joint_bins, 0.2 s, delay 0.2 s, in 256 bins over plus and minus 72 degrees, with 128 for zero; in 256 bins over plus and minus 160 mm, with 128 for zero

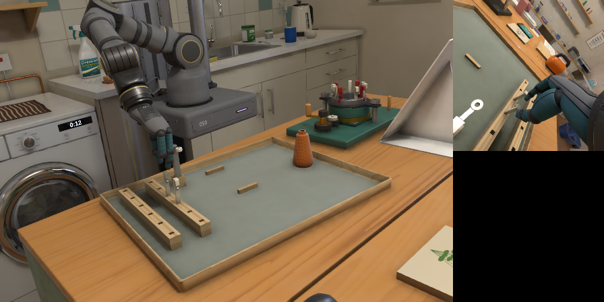R joints 99 62 72 92 -53 37 -13, 444 -349 967, 0 0 -100, 99 -13 0, 13, tips 13 21 105, 13 58 106, 5 36 62. Torso joints 589. Base. Camera 1102 -728 1264, -72 59 -36, 66 75 -9

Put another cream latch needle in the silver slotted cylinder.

128 130 127 128 125 127 129 42 128 128 128 128 128 128 128 128 128 127 128 128 128
